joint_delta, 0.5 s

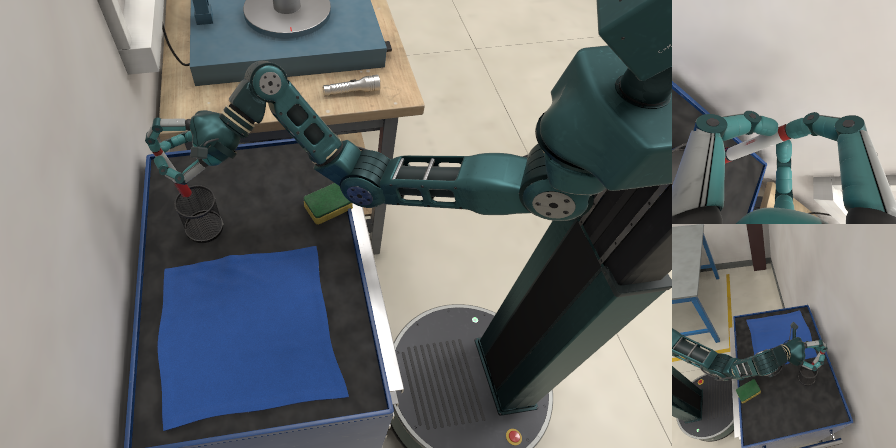R joints 31 60 79 53 -100 39, 736 -215 242, 96 -7 -27, 7 -87 48, 13, tips 0 -17 136, 10 6 135, -14 8 136. Torso joints 629. Camera 508 458 927, -9 -56 -82, -99 15 0

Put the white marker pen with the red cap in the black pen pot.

R502460513499515477487t500504497i497499498m506497497
